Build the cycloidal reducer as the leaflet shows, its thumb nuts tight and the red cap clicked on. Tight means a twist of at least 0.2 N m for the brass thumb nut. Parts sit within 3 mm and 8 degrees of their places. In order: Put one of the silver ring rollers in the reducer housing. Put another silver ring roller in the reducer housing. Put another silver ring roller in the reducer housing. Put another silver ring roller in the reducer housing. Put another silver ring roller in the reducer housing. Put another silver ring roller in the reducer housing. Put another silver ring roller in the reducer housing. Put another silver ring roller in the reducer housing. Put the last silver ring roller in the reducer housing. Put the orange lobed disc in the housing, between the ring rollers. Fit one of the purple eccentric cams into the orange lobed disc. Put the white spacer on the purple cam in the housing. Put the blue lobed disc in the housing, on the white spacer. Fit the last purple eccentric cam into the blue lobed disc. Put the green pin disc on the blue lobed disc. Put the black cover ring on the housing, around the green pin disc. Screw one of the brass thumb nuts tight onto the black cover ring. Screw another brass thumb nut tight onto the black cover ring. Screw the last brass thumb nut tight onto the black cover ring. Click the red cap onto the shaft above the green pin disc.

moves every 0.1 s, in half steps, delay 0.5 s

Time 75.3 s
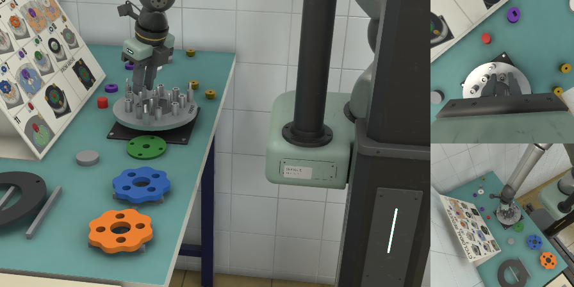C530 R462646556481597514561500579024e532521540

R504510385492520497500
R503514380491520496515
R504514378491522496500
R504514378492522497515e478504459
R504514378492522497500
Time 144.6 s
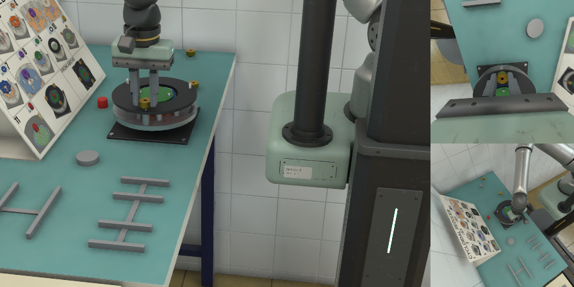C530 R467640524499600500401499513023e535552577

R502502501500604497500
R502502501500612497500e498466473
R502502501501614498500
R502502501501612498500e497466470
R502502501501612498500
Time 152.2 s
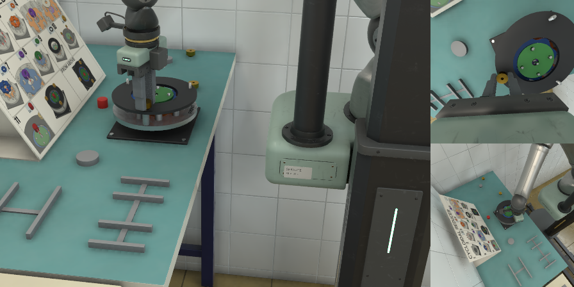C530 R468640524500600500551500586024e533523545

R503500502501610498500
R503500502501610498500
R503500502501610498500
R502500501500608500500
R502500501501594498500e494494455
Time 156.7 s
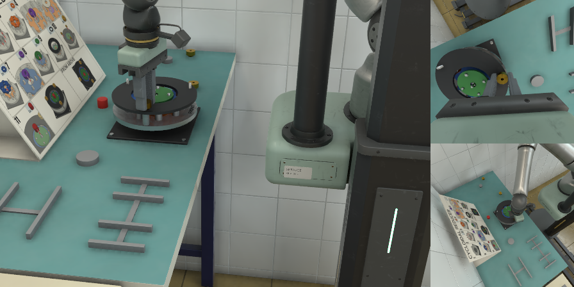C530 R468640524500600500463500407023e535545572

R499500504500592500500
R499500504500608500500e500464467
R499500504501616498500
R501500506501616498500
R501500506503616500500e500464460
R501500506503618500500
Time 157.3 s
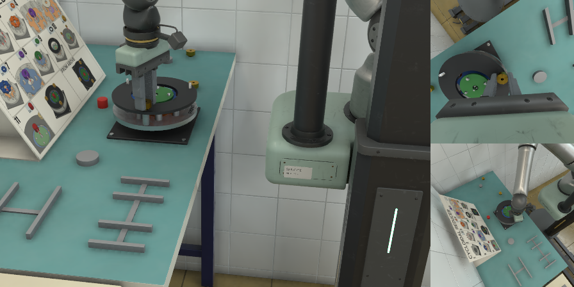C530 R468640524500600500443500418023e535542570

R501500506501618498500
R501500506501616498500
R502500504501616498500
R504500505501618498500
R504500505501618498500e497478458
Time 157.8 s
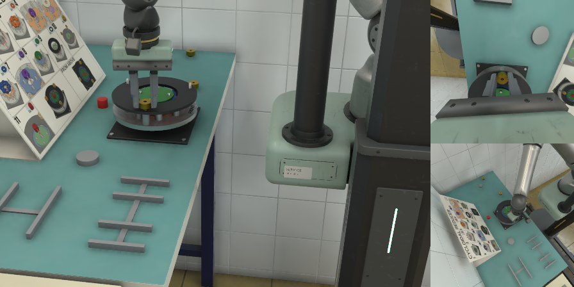C530 R467640523500600499400500507023e534533560

R504500505501618498500
R502500504501618498500
R503500502501618498500
R503500502500616497500
R503500502500616497500
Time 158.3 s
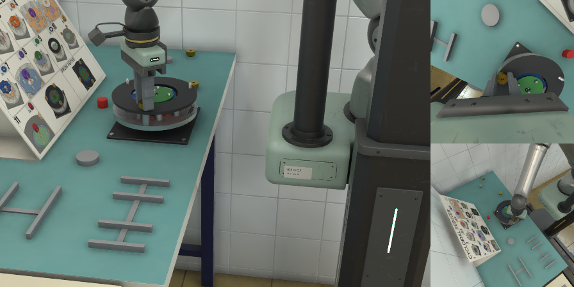C530 R467640524499600499460500591023e534525548

R503500502501616498500
R503500502500618500500
R502500501500618500500
R502500501501618498500
R502500501501616498500e496494469
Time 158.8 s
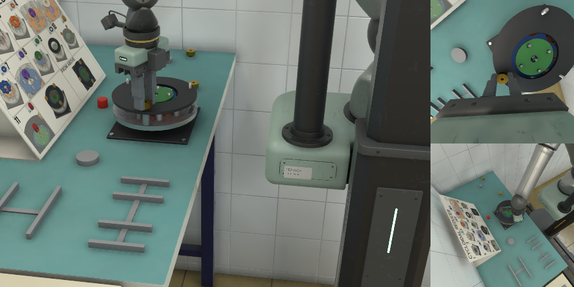C530 R467640524500600500562500578023e533520537

R500500503500614500500
R500500503500614500500
R500500503501612498500
R500500503501598498500
R500500503500576500511
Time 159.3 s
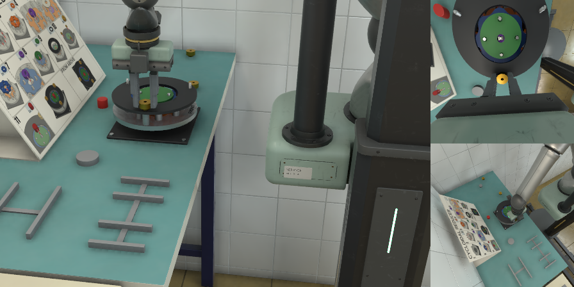C530 R468640524500600500598500481023e531517526

R500500503500542500500
R499500502501514498500
hold
R498500499500496500500
R500500500500470500500
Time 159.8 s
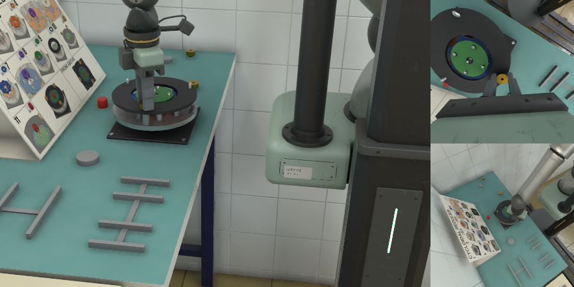C530 R468640524500600500534500406023e530516517

R500500500500440500500
R500500500500414500500
R500500503500398500500
R500500500500392500500
R500500500499392502500
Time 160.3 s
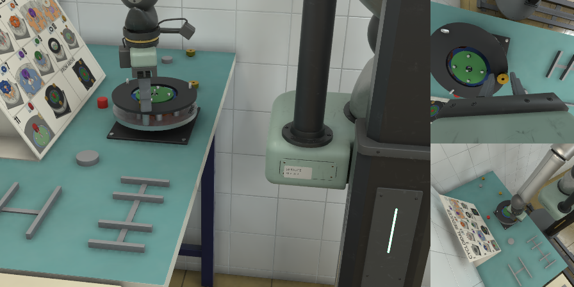C530 R468640524500600500516500401034e530517516

R500500500500392500500
R500500500500392500500
R498500499498392499500
R502500501498392499500
R500500500500390500500
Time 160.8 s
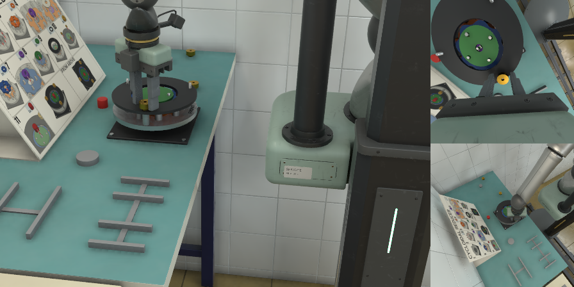C530 R468640524500600500583500444034e531517522

R500500500500390500500
R500500500500392500500
R500502500500392500500
R500502500500392500500
R500500500500392500500
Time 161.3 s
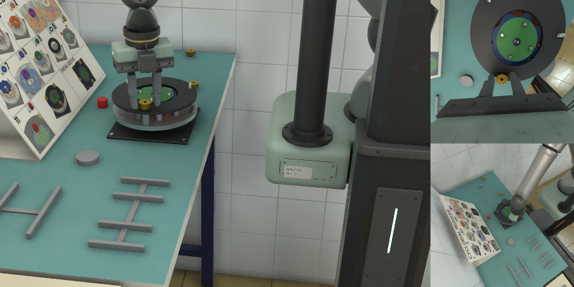C530 R468640524500600500591500542034e532518532

R500500500500390500500
R500500500500390500500e504524548
R500500500500392500500
R500500500500392500500
R500500500500392500500
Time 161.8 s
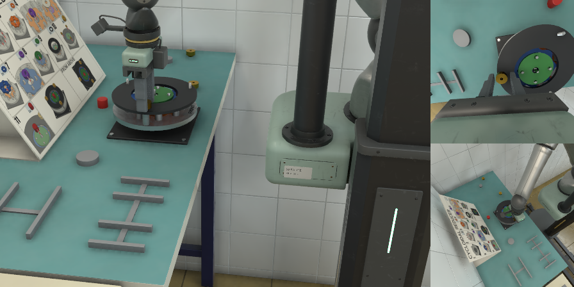C530 R468641524500600500509500600034e533522541

R500500500500392500500
R500500500500392500500
R500502500500392500500
R500502500500390500500e502538541
R500500500500394500500
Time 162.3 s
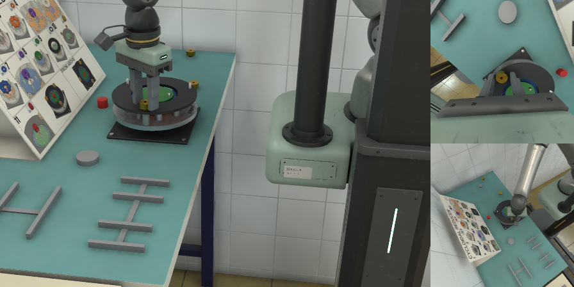C530 R468640524500600500418500558034e534528553

R500500500500408500500
R500500500500426500466
R500500500500458500500
hold
hold
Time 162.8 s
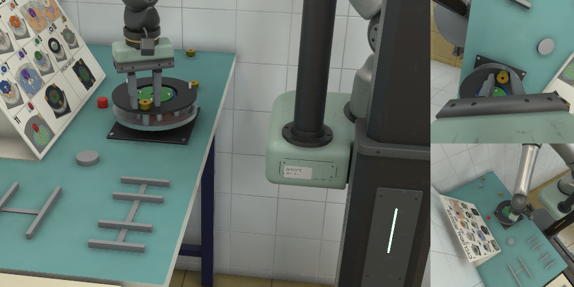C530 R468640524500600500409500459034e535536564

hold
hold
R504500501500532500500
R506500502501564498500e500480483
R506500502501588498500
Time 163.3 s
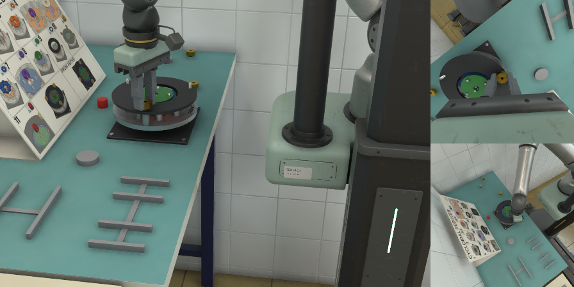C530 R467640524500600500444500417023e535541569

R504500501501604498500
R504500501501610498500
R504500501501612498500e499468462
R504500501501614498500
R504500501501612498500
R503500500501612498500
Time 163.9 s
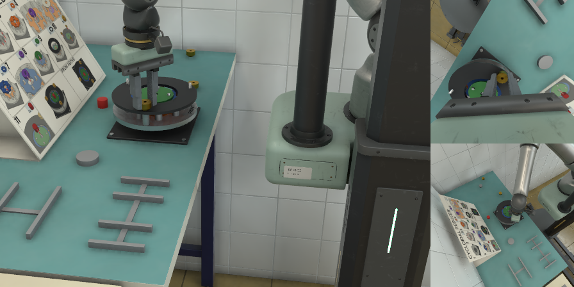C530 R467640524500600500416500446023e535538566

R503500500500612500500
R503500500500612500500
R502500501500612500500
R502500501500612500500
R502500501500612500500
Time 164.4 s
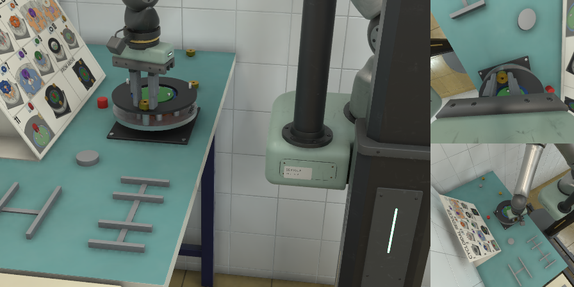C530 R468640524500600500410500544023e534529555

R502500501500610500500e495486466
R502500501500610500500
R502500504500612500500
R502500504500612500500
R502502504500612500500
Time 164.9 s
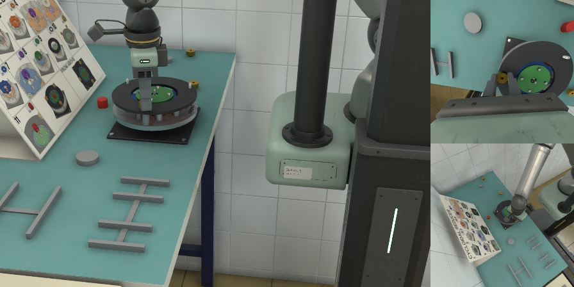C530 R468640524500600500494500600023e533522543

R502502504500610500500
R502502504500610500500
R504502505501612498500
R504502505501612498500
R504502505501610498500
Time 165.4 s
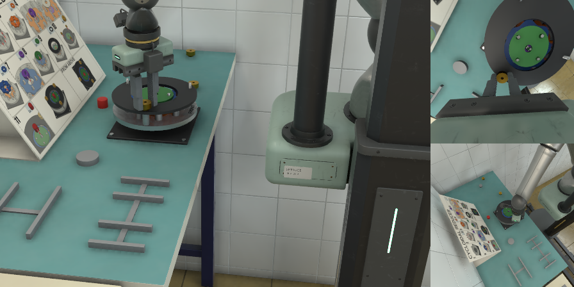C530 R468641523500600500583500556023e532519533

R505502504501610498500
R505502504501608498500
R505502504501596498500
R505502504501576498511
R505500504501544498500
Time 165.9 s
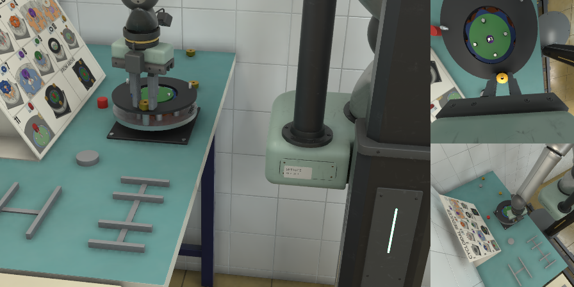C530 R467641523500600500590500457023e531517523

R503500502
hold
R500500500500496500500
R500500500500470500500
R500500500500440500500
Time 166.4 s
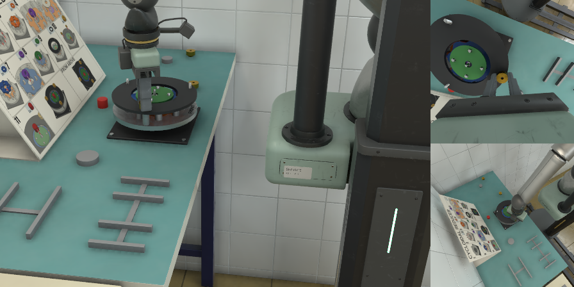C530 R468641524500600500522500402033e529516515

R500500500500414500500
R500500500500398500500
R500500500498392499500
R500500500498390499500
R500500500500390500500
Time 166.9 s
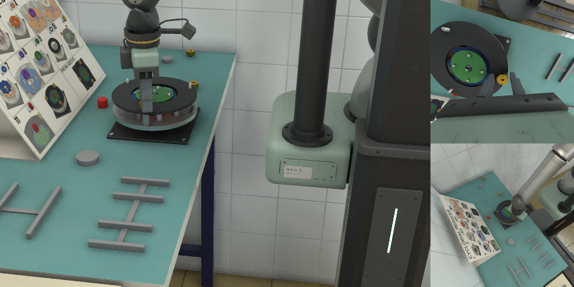C530 R468641524500600500525500403034e530516515

R500500500500390500500
R500500500500390500500
R500500500500390500500
R500500500498390499500
R500500500498390499500
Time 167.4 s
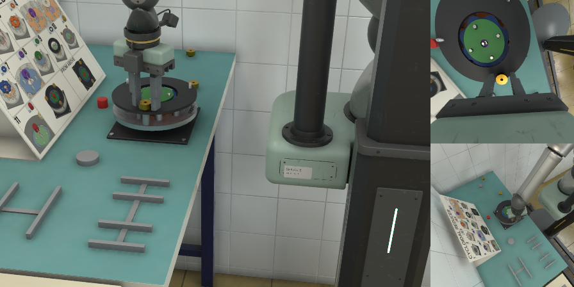C530 R468641524500600500593500463034e531517523

R500500500500390500500
R500500500500390500500e505514544
R500502500500390500500
R499502502500390500500
R501500498500390500500
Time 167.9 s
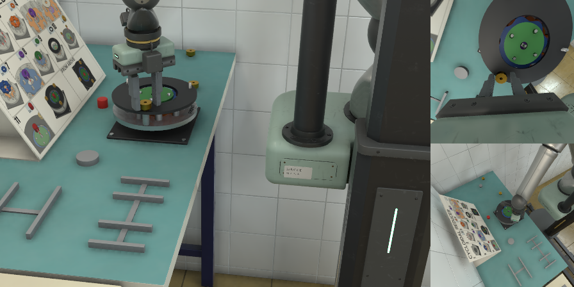C530 R468641524500600500578500562034e532518532

R500500500498390499500
R500500500498390499500
R498500499500390500500
R500500500500390500500e504528545
R500500500500390500500
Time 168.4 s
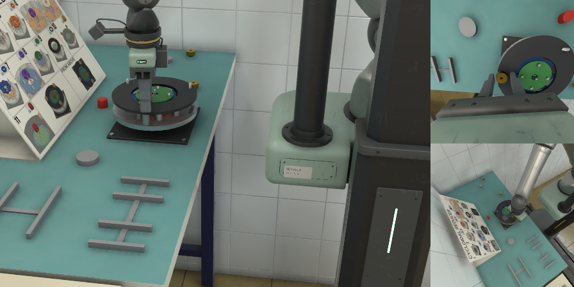C530 R468641524500600500484500599034e533522543

R499500502500390500500
R501502498500390500500
R500502500500390500500
R500500500500394500500e503538540
R500500500500408500500
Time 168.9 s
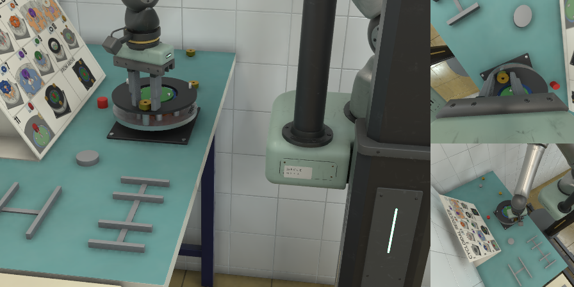C530 R468641524501600500406501535034e534529555

R502500501500426500466
R500500500500456500500
hold
hold
hold
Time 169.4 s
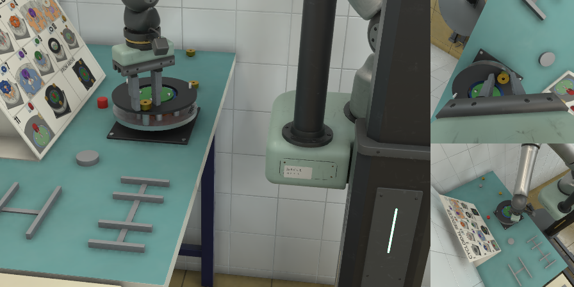C530 R468641524500600501422501437034e534538566

hold
R502500504500534500500
R501500506498568499500
R501500506498592499500
R501502506500608500500
R501502506503616500500e498466463
